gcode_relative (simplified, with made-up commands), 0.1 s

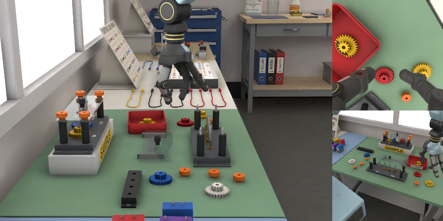R 716 -134 90, 0 -1 -100, -44 -90 1, 41, tips 0 -34 176, 30 124 158, 0 31 178, -30 120 162. Base. Camera 284 1317 462, 29 -92 -27, -95 -30 -1

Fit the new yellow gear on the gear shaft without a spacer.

G91 G1 X-16.0 Y-16.7 Z-2.1 A0.2 B0.2 C-10.6 S41.6
M100 (ring) 0.0 1.3 -1.1
